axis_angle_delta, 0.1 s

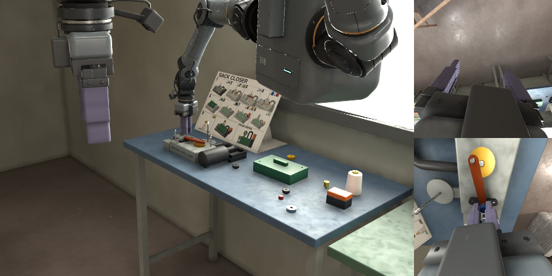R 86 -806 916, 0 0 -100, 81 58 0, 14. L 541 374 1353, 0 0 -100, 0 -100 0, 94. Base. Camera 587 1011 1550, -29 -90 -33, -95 31 1

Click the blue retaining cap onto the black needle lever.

right position: 0.0 0.0 0.0; gripper: 0.0
left position: 0.0 0.0 0.0
base: 0.0 0.0 0.0
